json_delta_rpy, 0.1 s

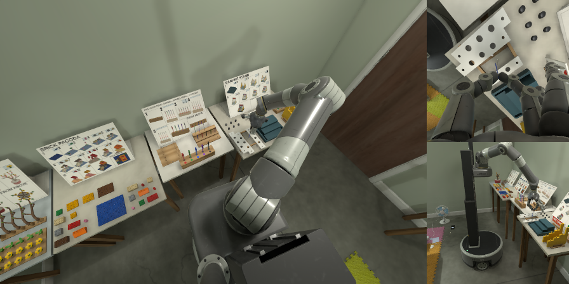R 555 -352 906, 10 2 -99, 86 -50 8, 0, tips 0 -11 176, 30 104 173, 0 10 178, -30 100 174. Base. Head -20 58. Camera 5 133 1835, 50 -18 -85, -34 -94 0

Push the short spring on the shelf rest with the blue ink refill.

{}
